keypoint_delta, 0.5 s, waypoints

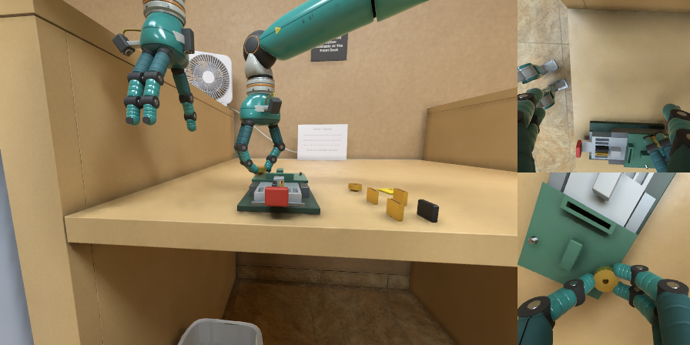R 4 50 458, 0 100 0, -91 0 -41, 18, tips 0 -18 145, 12 18 146, -12 17 146. L -143 -37 351, 0 100 0, 12 0 99, 126, tips 0 75 145, 12 -74 147, -12 -74 147. Head -18 8. Camera 964, 0 14 99, 100 0 0

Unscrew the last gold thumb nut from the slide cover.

R498499501469499507532499492t500514494i500488496m500491497 L500500500
